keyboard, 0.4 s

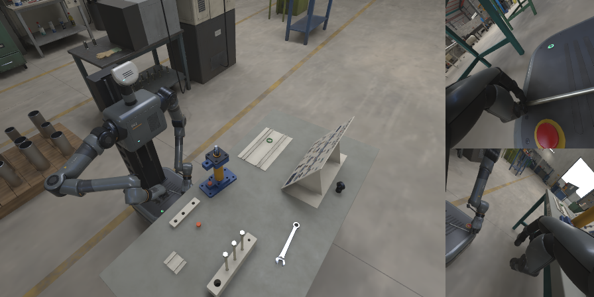R -384 1086 743, 7 99 9, 61 -11 79, 14, tips 17 25 123, 25 67 125, 6 44 75, -13 40 67. L -372 1567 1092, -4 100 -8, 8 8 99, 0, tips 17 -36 123, 24 -55 125, 6 -44 74, -13 -40 66. Base. Camera 1839, -4 70 71, 100 6 0

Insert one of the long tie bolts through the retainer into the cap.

L> d9 s5 thumb 0 2 2 index 0 -3 1 middle 0 0 2 ring 0 0 1
